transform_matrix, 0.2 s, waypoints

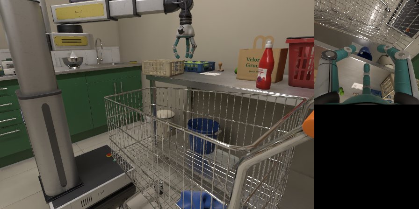R 436 -578 1067, 0 0 -100, 7 100 0, 59, tips 0 -38 147, 32 19 147, -32 19 146. Camera -302 -1211 1112, 61 73 -31, 76 -65 -3
matrix: -0.997 0.072 -0.001 0.436 0.072 0.997 -0.003 -0.578 0.000 -0.003 -1.000 1.067; gripper: 0.059; thumb: 0.000 -0.038 0.147; index: 0.032 0.019 0.147; middle: -0.032 0.019 0.146

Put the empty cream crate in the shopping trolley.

matrix: -0.997 0.072 0.000 0.452 0.072 0.997 -0.002 -0.567 0.000 -0.002 -1.000 1.067; thumb: 0.000 -0.038 0.146; index: 0.032 0.018 0.147
